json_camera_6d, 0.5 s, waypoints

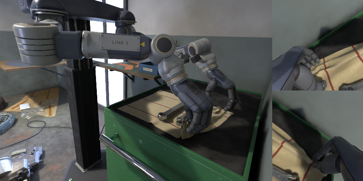R 168 101 431, 3 92 40, 75 24 -62, 0, tips 14 40 125, 23 51 126, 4 50 125, -13 47 121, -28 49 109. L 316 56 576, -7 96 27, -75 -23 62, 48, tips 15 -15 124, 21 -78 125, 4 -78 125, -12 -79 122, -28 -81 110. Base. Camera 1233, 3 -94 -34
{"right": {"position": [0.168, 0.101, 0.431], "rotation": [0.662, -0.318, 0.679, 0.749, 0.244, -0.616], "gripper": 0.000, "thumb": [0.014, 0.040, 0.125], "index": [0.023, 0.051, 0.126], "middle": [0.004, 0.050, 0.125], "ring": [-0.013, 0.047, 0.121], "little": [-0.028, 0.049, 0.109]}, "left": {"position": [0.316, 0.056, 0.576], "rotation": [-0.655, 0.157, -0.739, -0.752, -0.230, 0.618], "gripper": 0.048, "thumb": [0.015, -0.015, 0.124], "index": [0.021, -0.078, 0.125], "middle": [0.004, -0.078, 0.125], "ring": [-0.012, -0.079, 0.122], "little": [-0.028, -0.081, 0.110]}, "base": [0.000, 0.000, 0.000]}

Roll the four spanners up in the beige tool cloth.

{"right": {"position": [0.168, 0.101, 0.431], "rotation": [0.662, -0.318, 0.679, 0.749, 0.244, -0.616], "gripper": 0.000, "thumb": [0.017, 0.063, 0.116], "index": [0.020, 0.037, 0.121], "middle": [0.004, 0.045, 0.123], "ring": [-0.013, 0.047, 0.121], "little": [-0.028, 0.049, 0.109]}, "left": {"position": [0.320, 0.060, 0.574], "rotation": [-0.655, 0.157, -0.739, -0.752, -0.229, 0.618], "gripper": 0.048, "thumb": [0.015, -0.015, 0.124], "index": [0.021, -0.078, 0.125], "middle": [0.004, -0.078, 0.125], "ring": [-0.013, -0.079, 0.122], "little": [-0.027, -0.080, 0.110]}, "base": [0.000, 0.000, 0.000]}
